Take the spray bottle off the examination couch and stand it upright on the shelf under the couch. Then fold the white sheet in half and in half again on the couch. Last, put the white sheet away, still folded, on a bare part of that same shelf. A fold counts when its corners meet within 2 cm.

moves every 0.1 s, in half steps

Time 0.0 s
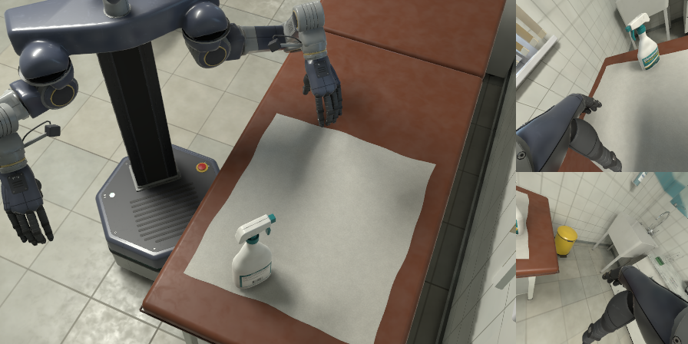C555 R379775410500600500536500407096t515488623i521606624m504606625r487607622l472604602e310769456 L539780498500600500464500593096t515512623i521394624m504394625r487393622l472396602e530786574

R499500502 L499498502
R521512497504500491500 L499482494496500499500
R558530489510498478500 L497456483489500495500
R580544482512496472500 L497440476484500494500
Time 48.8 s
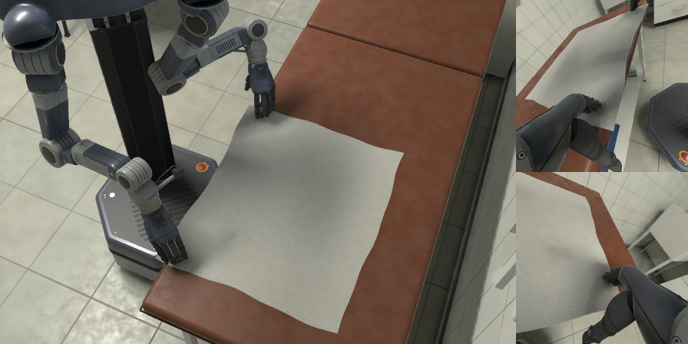C555 R444840431507599514546509412096t515488623i521606624m504606625r487607622l472605602e364810487 L497840557486599504465491593096t515512623i521394624m504394625r487393622l472396602e433804549

hold
Rm498498501
Lm500504502
hold
hold
hold
hold
hold
hold
Rm499497501
hold
Lm501504501
hold
Rm498498501
hold
hold
hold
hold
Rm498498500 Lm500503500
hold
hold
hold
hold
hold
Lm501504502
hold
hold
hold
hold
hold
Lm500503501
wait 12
Lm501503500
hold
hold
hold
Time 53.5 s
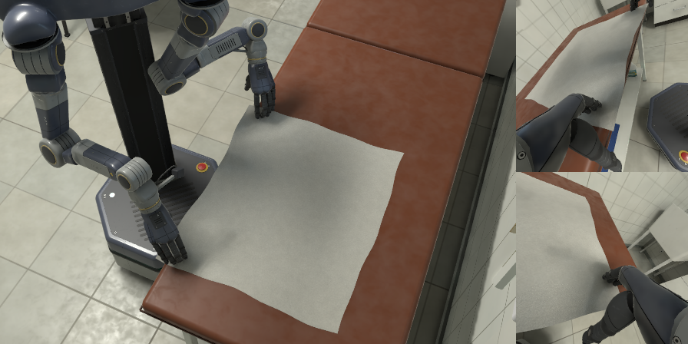C555 R444840431507599514546509412096t515488623i521606624m504606625r487607622l472605602e365810487 L497840557486599504465491593096t515512623i521394624m504393625r487393622l472396602e433804549

hold
Lm500503501
Lm500503502
hold
hold
Rm498498501
hold
hold
Lm501504501
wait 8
Rm498498500
Lm500503500
hold
hold
hold
hold
hold
Lm501503502
hold
hold
hold
Rm498498501
hold
hold
hold
Lm500504501
hold
hold
hold
hold
Rm499498501
hold
hold
hold
Lm501503500
hold
hold
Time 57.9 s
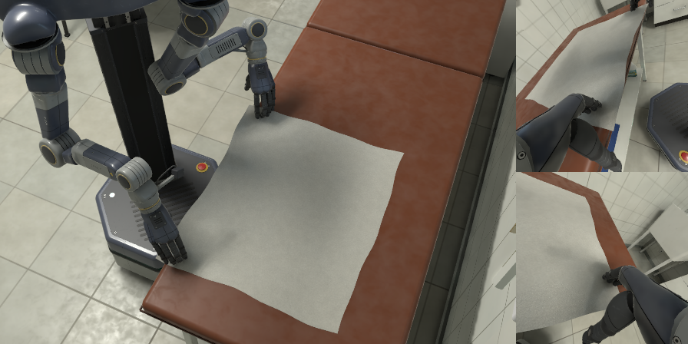C555 R444840431507599514546509411096t515488623i521606624m504606625r487607622l472605602e364810487 L497840557486599504465491593096t515512623i521394624m504394625r487393622l472396602e433804549

Rm498498500
hold
Lm500503501
hold
Lm500503502
Rm498498501
hold
Lm501504501
hold
hold
hold
hold
hold
hold
hold
Lm500503501
hold
hold
hold
hold
hold
hold
hold
hold
hold
hold
hold
hold
hold
Rm498498500
hold
Lm501503501
hold
hold
Rm498498501
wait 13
Rm498497501 Lm500503500
hold
hold
Lm500503501
hold
hold
hold
Lm500503502
hold
hold
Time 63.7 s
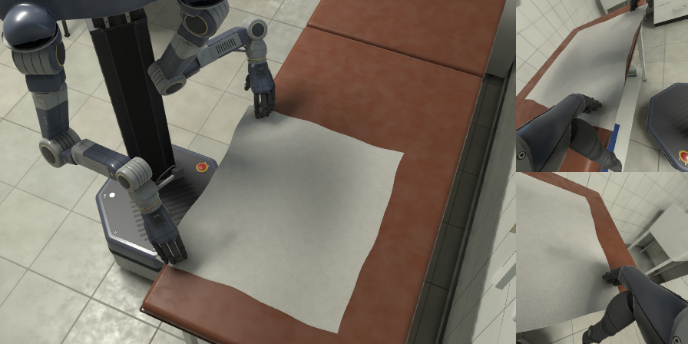C555 R444840431507599514546509412096t515488623i521606624m504606625r487607622l472605602e365810487 L497840557486599504465491593096t515512623i521394624m504393626r487393622l472396602e433804549

hold
Lm501503501
hold
hold
hold
Rm499498500
hold
hold
hold
Rm498498501
hold
Lm500503500
hold
hold
hold
hold
hold
hold
Lm501504501
hold
Lm501504502
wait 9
Lm500503501
hold
hold
hold
hold
Rm498497501
hold
Lm501503500
hold
hold
hold
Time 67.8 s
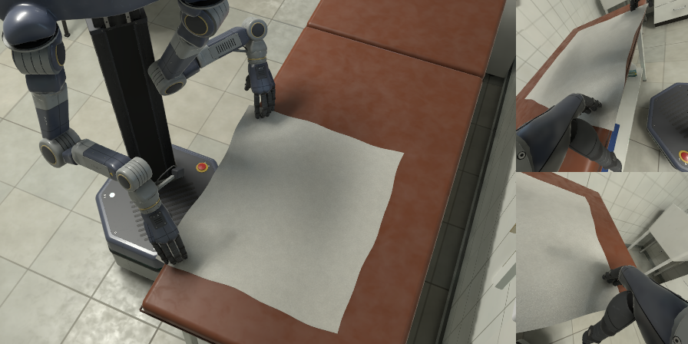C555 R444840431507599514546509412096t515488623i521606624m504606626r487607622l472605602e365810487 L497840557486599504465491593096t515512623i521394624m504393625r487393622l472396602e433804549

Rm498498501
Lm500503501
hold
Lm500503502
hold
hold
Rm498498500 Lm501504501
hold
hold
hold
hold
hold
Lm500503501
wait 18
Lm501503500
hold
hold
hold
hold
Lm500503502
hold
hold
Rm499498501
hold
Lm501503501
hold
Rm498498501
hold
hold
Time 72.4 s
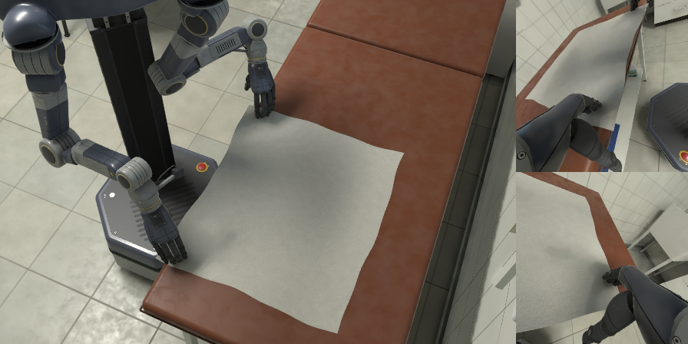C555 R444840431507599514546509412096t515488623i521606624m504606625r487607622l472605602e364810487 L497840557486599504465491593096t515512623i521394624m504394625r487393622l472396602e433804549

hold
Rm498498500
hold
hold
hold
hold
Lm500503500
hold
hold
hold
hold
hold
Lm501504502
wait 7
Rm498498501 Lm500503501
hold
R496504502502502501500t500506501i500495501m499496500r500498500l500498501 L497504505t500498501i500502501m500505501r500503500l500502501
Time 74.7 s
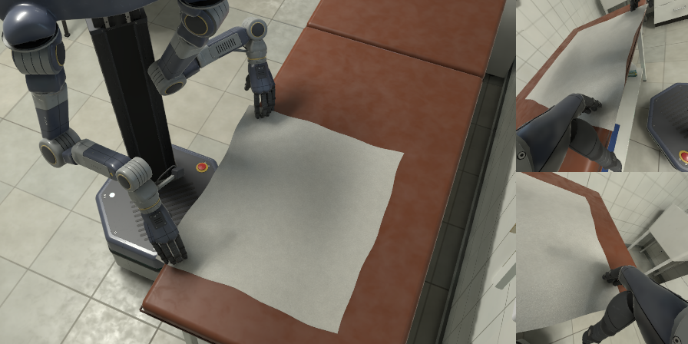C555 R444840431507599514546509411096t515488623i521605624m504606625r487606622l472605602e365810487 L497840557486599504465491593096t515512623i521394624m504394625r487393622l472396602e433804549

R492496502494500501500t500516501i500485501m500488500r500489500l501492504 L501494520497506498500t500490501i500510501m500512500r500511500l500508504e512504511
R487486501487500501500t500512501i500485501r500489500l501492504 L508484539488514492500t500488501i500511501r500512500l500508504e527508528
R486484503478498500500i500495500m500488500r500489499 L512484547481520485500t500487501i500512500m500511500r500512500e530506542
R485494504474496499500t500503500i500497500m500495500r500496500l500495502 L512492547478524483500i500504500m500504500r500505500l501506503e524500550
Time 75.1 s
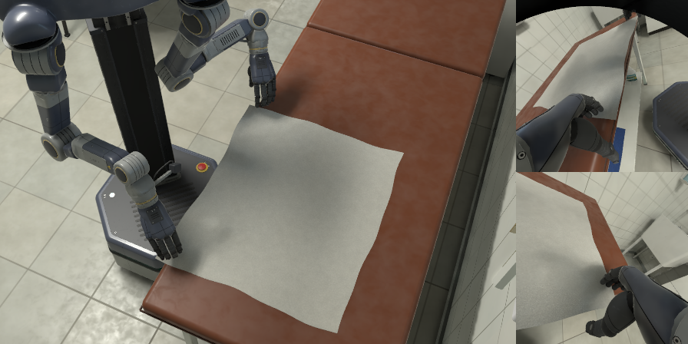C555 R442838431507600502547498412075t515502624i521592626m504592625r487593621l473596606e364811494 L500838564494600495476504597075t515498627i521408625m504407626r488408622l472404606e438805554

R483502503474496499500t500503500i500501500m501500500r500495500l500494503 L510500543477524484500i500504500m500505500r500504500e511488563
R482504502473496497500t500508500i500497500m500501500r500497500l500496502 L507502536476522486500t500504499m500501500e498474574
R480506501471496490500t500501500i500499500m500497500l500497501 L498504521472516488500t500495500i500508500m500505499e489472563
R477508502470494484500l500499500 L486508503468514493500t500500499i500499500m500500499e488476543
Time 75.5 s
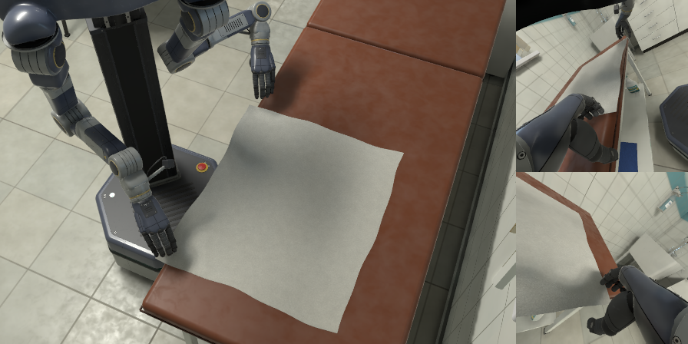C555 R438839431513597481549477416069t515506624i521589626m504591625r488590622l473591609e366811515 L500838569501597474492526596068t515495625i521414626m504411625r488410622l473408608e439801569

R473512501469492482500 L478512490469512496500t500488500i500505500m500503500e489480531
R474514499468492479500l500501500 L475512483468512498500t500501500i500497500m500499501e492484526
R474516499470492480500 L475512480467512499500t500502500e498484528
R472514498471492483500 L476512482468512500500m500499500e501480534
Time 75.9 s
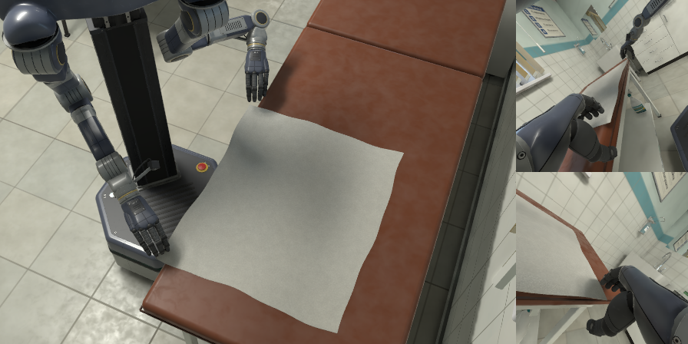C555 R433842430528588461549452427070t515505624i521589626m504589625r488590621l473592608e365806533 L495840565498587451501549587068t515494625i521411626m504411626r488410622l473408608e437797575

R475510498472494484500 L480512487471508500500e504480534
R481510497477496484500 L483510489476506500500e504482529
R484510494480496487500 L486508488478506500500e508484527
R487508494478494483500 L486510488474504499500e513484531
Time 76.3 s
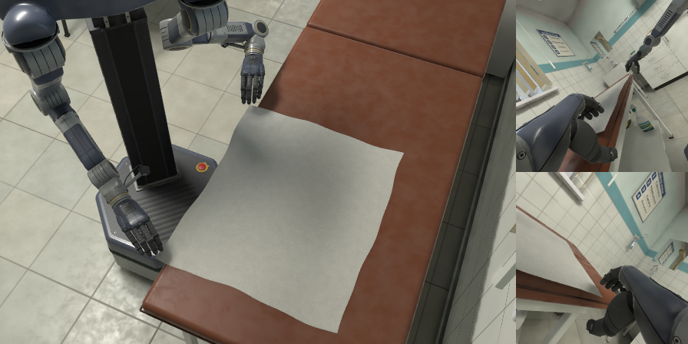C555 R429843429539576448545435439070t515505624i521589626m504589625r488590621l473591608e349805529 L492842562496576435506565576070t515496625i521411626m504411625r488410622l473408608e438793582

R489506495473494479500 L486510488470500502500e519480537
R492506494471492478500 L487510487467500502500e529476543
R494508494472492477500 L487510487467500502500e541474547
R506508492476494479500 L495510482472494503500e536486532
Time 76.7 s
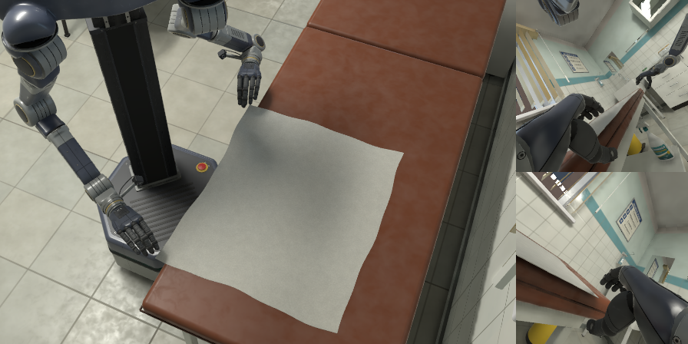C555 R428844427554555436535417457070t515505624i521589626m504589625r488590621l473591608e341805519 L489844558495557418504582557070t515496625i521411626m504411625r488410622l473408608e445788591

R519506486480494484500 L504508476477488502500e522502507
R528502483487496491500 L512506472486486500500e503510492
R532500485 L517502475496486499500
R532500485 L517500478500486500500
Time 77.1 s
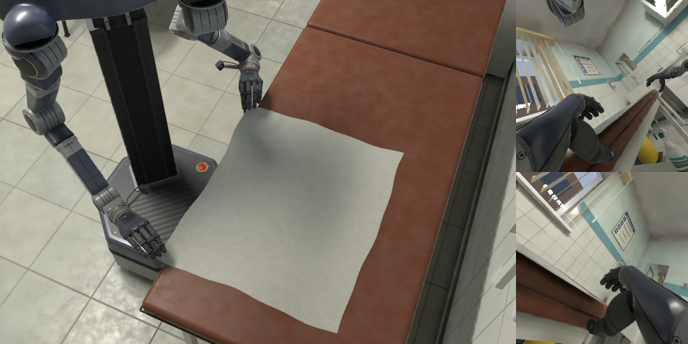C555 R434844424558547434531412465070t515505624i521589626m504589625r488590621l473591608e347808514 L492844553503550414498587550070t515496625i521411626m504411625r488410622l473408608e446789591

R531500487 L519498479500484500500
R521500490 L514498486500488500500
R509500497 L504500493
hold
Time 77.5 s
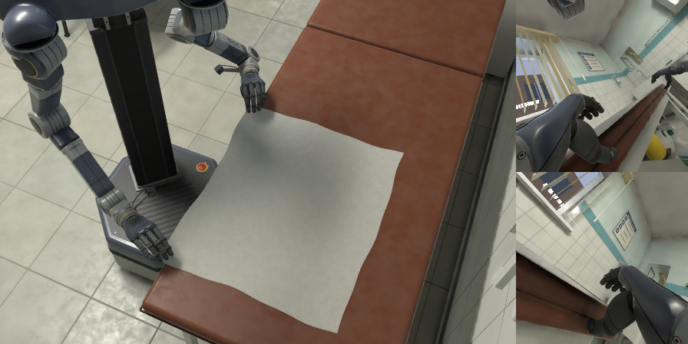C555 R438844422558547434531412465070t515505624i521589626m504589625r488590621l473591608e351810512 L495844550509550414494587550070t515496625i521411626m504411625r488410622l473408608e443790588

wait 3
L500500500
R500502500
hold
hold
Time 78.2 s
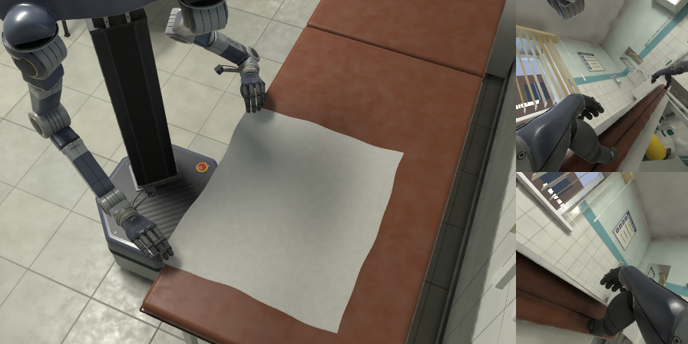C555 R438845422558547434531412465070t515505624i521589626m504589625r488590621l473591608e351810512 L495844550509550414494587550070t515496625i521411626m504411625r488410622l473408608e443790588

Rt500503500i500499500m500498500r500498500l500498501 Li500501500m500502500r500502500l500503501
Rt500506500i500496500m500495500r500495500l500495501 Lt500497500i500504500m500505500r500505500l500507501
Rt500506500m500495500r500495500 Lm500505500r500505500
Rt500506500i500496500m500495500r500495500l500496500 Lt500496500i500504500m500505500r500505500l500504500
Rt500505500i500496500m500495500r500495500l500496500 Lt500497500i500504500m500505500r500505500l500504500
